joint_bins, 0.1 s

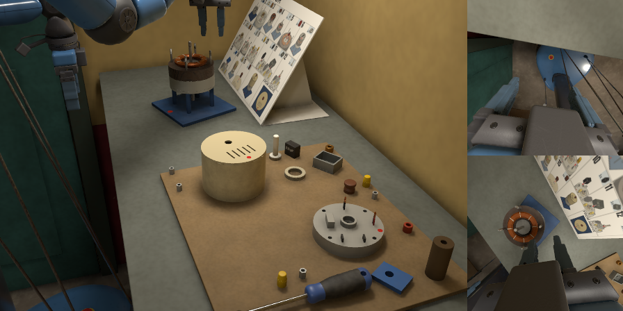R joints -41 37 78 8 -102 -27, 511 204 1081, 8 25 -96, 94 -33 -1, 32. L joints -3 -47 140 0 -93 3, 160 211 945, 0 0 -100, 0 -100 0, 94. Torso joints 798. Base. Camera 252 -916 1406, 23 83 -51, 96 -27 -1

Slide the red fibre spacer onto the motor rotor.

137 129 130 128 122 132 86 129 128 128 128 128 127 255 128 128 128 128
